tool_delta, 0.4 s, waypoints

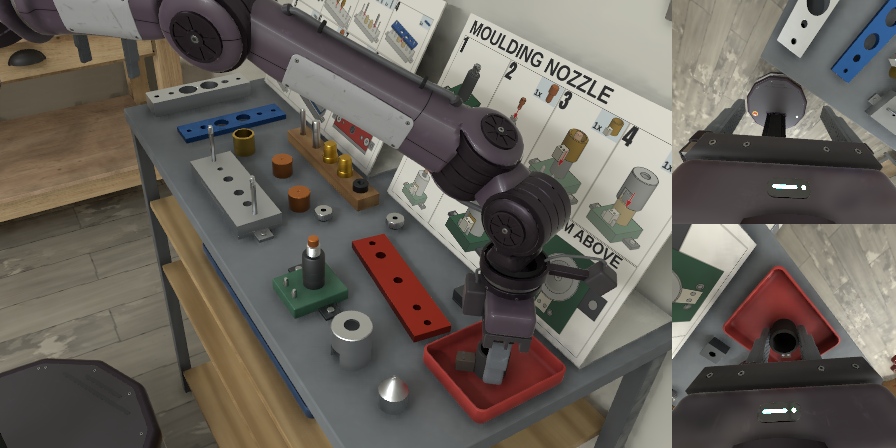R 188 586 518, 0 100 0, -16 0 -99, 38. L -397 482 1102, 0 100 0, 85 0 -53, 110. Base. Camera 611, 1 60 80, 100 -1 0

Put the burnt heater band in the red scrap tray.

R500500500499499500514 L500500500500500500500 B500500500
